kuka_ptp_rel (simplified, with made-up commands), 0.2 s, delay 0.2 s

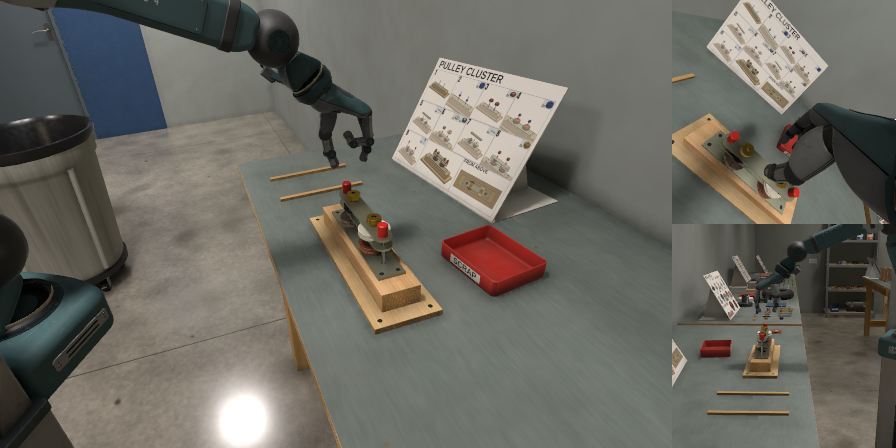R joints 57 12 102 30 0, 381 -458 212, 0 0 -100, 55 -83 0, 24, tips 15 20 124, 15 74 125, 6 44 75. Torso joints 580. Base. Camera -321 -594 505, 84 20 -51, 19 -98 -7

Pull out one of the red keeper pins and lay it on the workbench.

PTP_REL {A1 -0.64, A2 0.34, A3 -0.23, A4 0.04, A5 -3.34}
GRIP(24.7)
